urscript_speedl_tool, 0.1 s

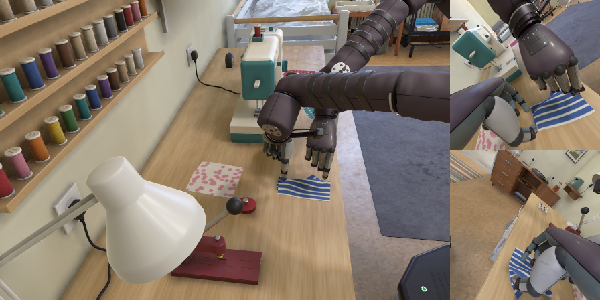R 232 621 811, -1 100 0, -29 0 -96, 17, tips 15 19 140, 15 66 141, 6 35 80, -9 32 70, -22 32 63. L 113 591 790, 0 100 0, -12 0 -99, 14, tips 15 -19 140, 15 -61 140, 7 -35 79, -8 -32 70, -22 -32 62. Camera 674, -5 55 84, 100 8 0

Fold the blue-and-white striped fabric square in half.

speedl(in_tool([0.000, 0.000, 0.000, 0.00, 0.00, 0.00]), a=5) # right
rq_move(218) # right
set_thumb([0.000, 0.000, 0.000]) # right
set_index([0.000, 0.000, 0.000]) # right
set_middle([0.000, 0.000, 0.000]) # right
set_ring([0.000, 0.000, 0.000]) # right
set_little([0.000, 0.000, 0.000]) # right
speedl(in_tool([0.002, -0.108, 0.058, 0.00, 0.07, 0.08]), a=5) # left
rq_move(225) # left
set_thumb([0.000, 0.000, 0.000]) # left
set_index([0.000, 0.000, 0.000]) # left
set_middle([0.000, 0.000, 0.000]) # left
set_ring([0.000, 0.000, 0.000]) # left
set_little([0.000, 0.000, 0.000]) # left
